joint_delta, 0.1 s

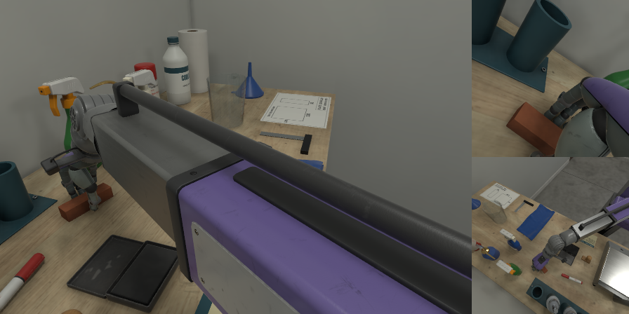R joints 32 88 186 11 -52 -18, 725 -372 21, 0 0 -100, 95 -31 0, 43, tips 15 18 122, 21 75 123, 4 76 123, -12 77 119, -28 78 107. Torso joints 650. Camera 278 4 405, 27 -82 -50, -95 -31 -1

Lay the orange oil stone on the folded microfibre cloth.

R500500500500500500494t500502500i500495500m500495500r500495500l500495501
